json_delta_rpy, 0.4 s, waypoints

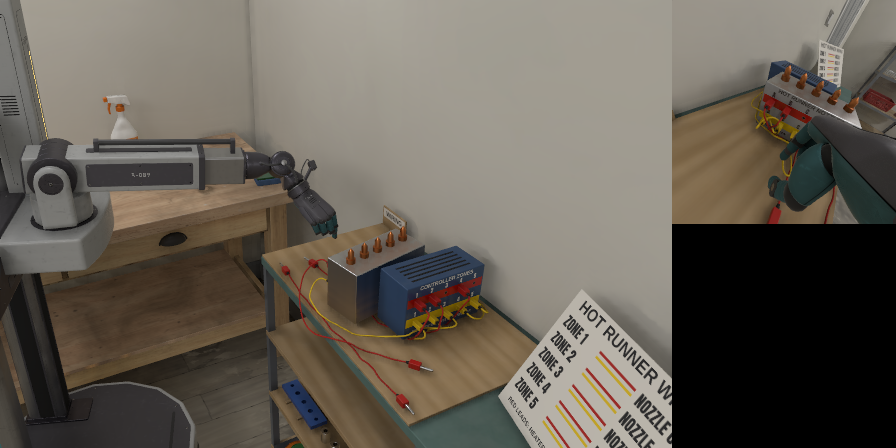R 732 16 973, 25 17 -95, 57 -83 0, 11, tips 15 27 122, 15 69 123, 6 37 87, -8 31 78, -18 33 70. Base. Camera 516 -1583 1884, 13 87 -48, 99 -14 1

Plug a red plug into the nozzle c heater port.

{"arm": {"position": {"x": -18.0, "y": 3.9, "z": -17.9}, "rotation": {"roll": 0.3, "pitch": 0.0, "yaw": 28.1}, "grip": 0.12, "thumb": {"thumb_x": 0.1, "thumb_y": -0.2, "thumb_z": 0.0}, "index": {"index_x": -0.1, "index_y": 0.0, "index_z": 0.0}, "middle": {"middle_x": 0.1, "middle_y": -0.8, "middle_z": -0.7}, "ring": {"ring_x": -0.1, "ring_y": -0.3, "ring_z": -0.7}, "little": {"little_x": 0.3, "little_y": 0.1, "little_z": 0.1}}, "base": {"forward": -0.1, "left": 0.0, "turn_left": 0.0}}
